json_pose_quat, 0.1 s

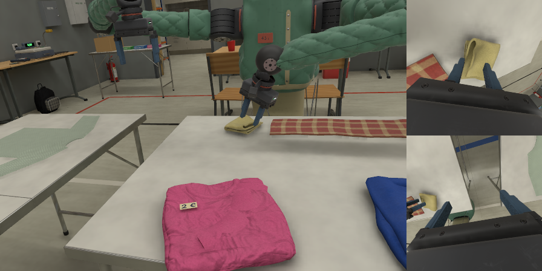R 616 -410 986, 0 0 -100, 0 -100 0, 110. L 557 -70 767, -17 -34 -93, -41 -83 38, 43. Camera 1481 52 1100, -88 -28 -38, -26 96 -9
{"right": {"position": [0.616, -0.410, 0.986], "rotation": [0.001, -1.000, 0.000, 0.001], "gripper": 0.110}, "left": {"position": [0.557, -0.070, 0.767], "rotation": [0.188, 0.956, -0.221, -0.044], "gripper": 0.043}}

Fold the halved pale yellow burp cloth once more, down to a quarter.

{"right": {"position": [0.617, -0.410, 0.986], "rotation": [0.000, -1.000, 0.000, 0.000]}, "left": {"position": [0.560, -0.061, 0.787], "rotation": [0.152, 0.962, -0.223, -0.036], "gripper": 0.062}}
